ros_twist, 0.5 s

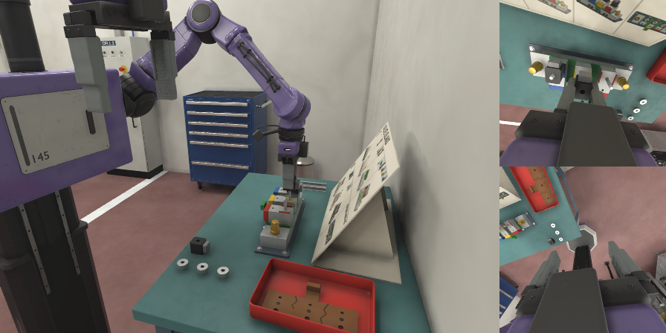R 478 -105 424, 0 0 -100, 0 -100 0, 94. L 507 359 134, 0 0 -100, 18 -98 0, 29. Base. Camera 773 -366 468, -44 82 -35, 88 47 -2

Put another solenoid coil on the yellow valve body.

right_twist: {linear: {x: 0.000, y: 0.000, z: 0.000}, angular: {x: 0.00, y: 0.00, z: 0.00}}
right_gripper: {position: 0.094}
left_twist: {linear: {x: 0.001, y: 0.001, z: -0.007}, angular: {x: 0.00, y: 0.00, z: 0.00}}
left_gripper: {position: 0.023}
cmd_vel: {linear: {x: 0.000, y: 0.000}, angular: {z: 0.000}}
